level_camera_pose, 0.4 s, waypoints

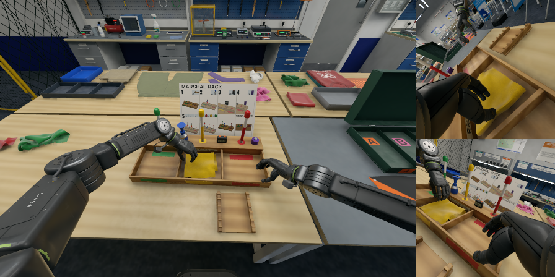R 209 522 323, -44 89 9, -15 -17 97, 40, tips 12 13 105, 18 66 105, 3 66 105, -11 66 102, -23 68 92. L -97 575 434, 0 100 0, -99 0 12, 25, tips 13 -21 104, 17 -58 105, 4 -58 105, -11 -59 102, -23 -60 92. Base. Head 0 45. Camera 636, 0 71 71, 100 0 0
R552631331456589509485483597040t500500500i500500500m500500500r500500500l500500500 L476644358500600500401500512025t500500500i500500500m500500500r500500500l500500500 B500500500 E500500

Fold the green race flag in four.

Ri500499500m500499500 L474626351504600492402502479044t500510500i500490500m500492500r500490500l500491500
